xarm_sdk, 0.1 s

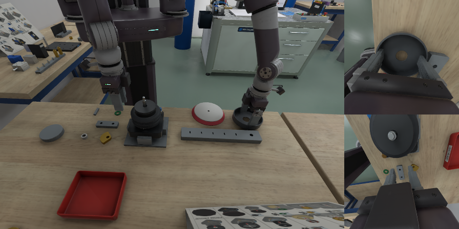R 382 -108 143, 0 0 -100, 94 -34 0, 36. L 477 397 27, 0 0 -100, 94 -34 0, 92. Base. Camera 851 -71 499, -69 23 -68, 30 95 2
right.set_servo_cartesian([381.8, -107.6, 143.5, -180.0, 0.1, 70.2])
right.set_gripper_position(322)
left.set_servo_cartesian([476.8, 396.9, 27.3, 180.0, 0.1, 69.8])
left.set_gripper_position(832)
base.move(0.0, 0.0, 0.0)

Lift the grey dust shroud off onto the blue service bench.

right.set_servo_cartesian([381.7, -107.6, 143.5, -180.0, 0.1, 70.2])
left.set_servo_cartesian([477.5, 396.6, 27.0, 180.0, 0.0, 69.8])
left.set_gripper_position(850)
base.move(-0.1, 0.0, 0.0)
